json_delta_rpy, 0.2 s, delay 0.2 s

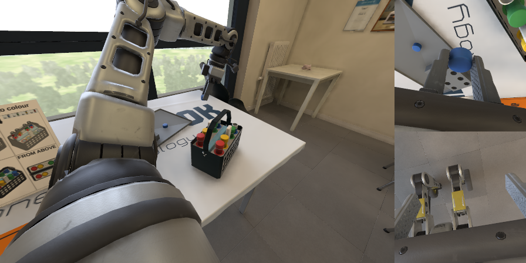R 351 -198 1047, 0 0 -100, 0 -100 0, 110. L 401 515 987, -27 14 -95, -46 -89 0, 29. Base. Head 58 36. Camera 86 74 1191, 43 69 -59, 85 -53 0

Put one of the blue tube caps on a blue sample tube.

{"left": {"position": {"x": 19.7, "y": -40.4, "z": 1.2}, "rotation": {"roll": 0.1, "pitch": 0.2, "yaw": 3.9}, "grip": 0.00}}
